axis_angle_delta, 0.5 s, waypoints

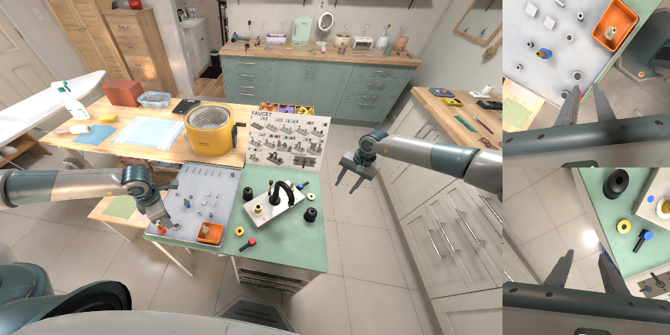R 672 -314 119, 0 0 -100, 55 84 0, 54. L 383 386 115, 0 0 -100, -73 -68 0, 28. Base. Head 10 48. Camera 133 15 777, 66 12 -75, 17 -98 0

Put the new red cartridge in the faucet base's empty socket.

right position: 0.0 -0.1 -0.1; rotation: 0.05 -1.00 0.06 0.1
left position: -1.0 5.9 -1.4; rotation: 0.91 -0.39 0.17 0.3
base: 0.0 0.0 0.0
head: -0.6 -0.1
